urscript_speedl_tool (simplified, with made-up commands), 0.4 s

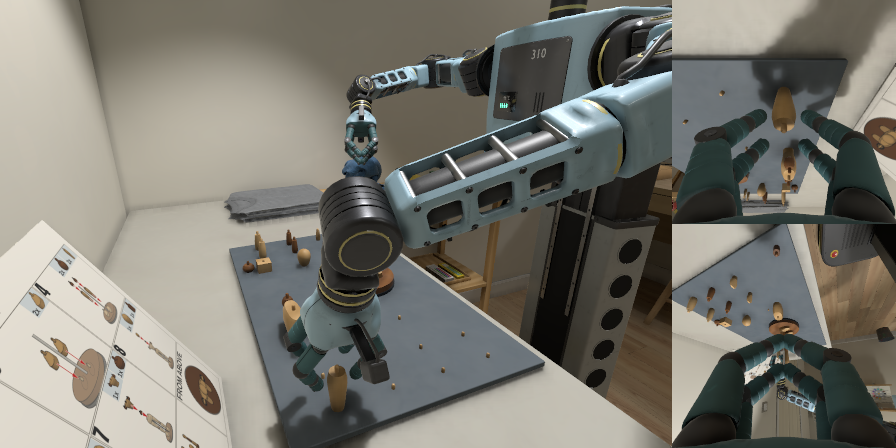R 65 159 979, -3 74 -67, 100 0 -5, 0, tips 19 -5 129, 19 5 130, -19 5 130, -19 -5 130. L -11 317 375, -13 94 32, -93 0 -36, 34, tips 19 25 131, 19 -26 132, -19 -25 131, -19 25 131. Base. Camera 1165, -1 34 94, 100 2 0

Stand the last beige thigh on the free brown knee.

right: speedl(in_tool([0.000, 0.000, 0.000, 0.00, 0.00, 0.00]), a=5)
right: rq_move(255)
right: set_thumb([0.000, 0.000, 0.000])
right: set_index([0.000, 0.000, 0.000])
right: set_middle([0.000, 0.000, 0.000])
right: set_ring([0.000, 0.000, 0.000])
left: speedl(in_tool([0.000, 0.000, 0.000, 0.00, 0.00, 0.00]), a=5)
left: rq_move(209)
left: set_thumb([0.000, -0.018, 0.000])
left: set_index([0.000, 0.020, 0.000])
left: set_middle([0.000, 0.017, 0.000])
left: set_ring([0.000, -0.016, 0.000])
set_base([0.000, 0.000, 0.000])
